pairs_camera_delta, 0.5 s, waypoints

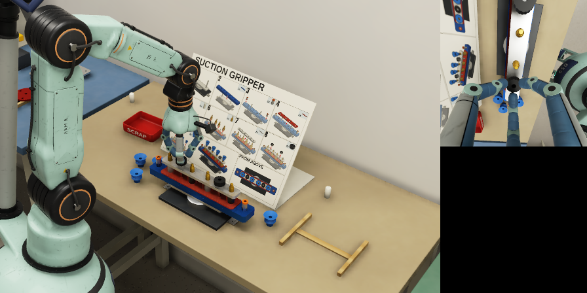R -101 21 1668, -2 82 58, -88 25 -40, 23, tips 0 -20 146, 18 8 145, -16 8 145. Base. Camera 1966, 2 -82 -58

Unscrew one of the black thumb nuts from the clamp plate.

position x=+0 y=-1 z=-1 rotation rx=-1.6 ry=+50.9 rz=+35.8 grip=+5 thumb thumb_x=+0 thumb_y=-2 thumb_z=+0 index index_x=+1 index_y=+2 index_z=+1 middle middle_x=-2 middle_y=+2 middle_z=+1 | base forward=+0 left=+0 turn_left=+0.0
